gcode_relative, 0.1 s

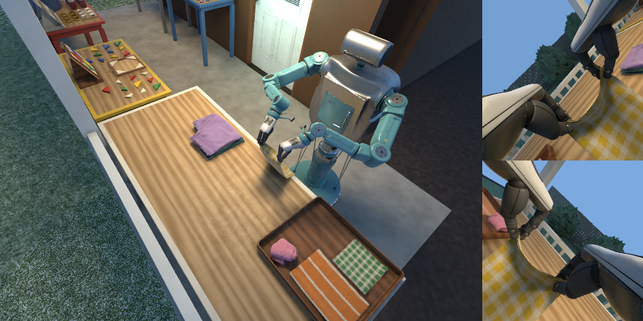R 623 -60 1044, 28 8 -96, 92 25 29, 0, tips 14 38 125, 19 51 126, 4 48 126. L 620 70 1045, 28 -7 -96, -92 26 -29, 0, tips 15 -36 125, 20 -48 125, 4 -46 125. Base. Camera 1270 560 1970, -41 -49 -77, -80 60 4

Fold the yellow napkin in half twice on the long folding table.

T1 G91 G1 X7.3 Y-0.2 Z-7.0 A-0.1 B-0.4 C0.0 S0.0
T2 G91 G1 X7.8 Y-0.1 Z-6.9 A-0.2 B-0.4 C0.0 S0.0
